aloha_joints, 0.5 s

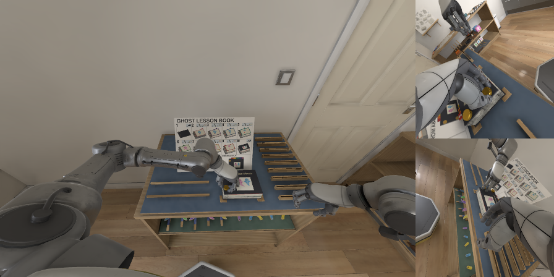R joints 14 69 -23 138 81 -63 -18, 443 -255 938, 0 0 -100, 29 96 0, 41, tips 14 22 134, 26 79 135, 7 79 135, -11 44 71. L joints 45 47 -65 126 63 -57 -6, 475 46 870, 1 1 -100, -5 100 1, 17, tips 16 -32 134, 27 -66 136, 7 -66 135, -11 -47 60. Torso joints 758. Base. Head 18 41. Camera 135 25 1464, 71 23 -66, 31 -95 0
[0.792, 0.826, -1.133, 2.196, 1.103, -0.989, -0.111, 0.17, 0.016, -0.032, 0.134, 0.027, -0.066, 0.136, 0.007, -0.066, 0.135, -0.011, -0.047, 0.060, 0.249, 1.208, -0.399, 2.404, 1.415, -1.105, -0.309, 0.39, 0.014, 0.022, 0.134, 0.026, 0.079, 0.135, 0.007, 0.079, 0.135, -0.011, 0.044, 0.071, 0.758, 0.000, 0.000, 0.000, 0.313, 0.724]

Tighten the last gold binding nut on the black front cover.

[1.041, 0.696, -1.182, 1.884, 1.809, -1.307, -1.216, 0.03, 0.017, -0.050, 0.129, 0.024, -0.057, 0.133, 0.007, -0.060, 0.132, -0.011, -0.046, 0.060, 0.247, 1.207, -0.399, 2.405, 1.414, -1.104, -0.310, 0.39, 0.014, 0.022, 0.134, 0.026, 0.079, 0.135, 0.007, 0.079, 0.135, -0.011, 0.044, 0.071, 0.759, 0.000, 0.000, 0.000, 0.312, 0.724]
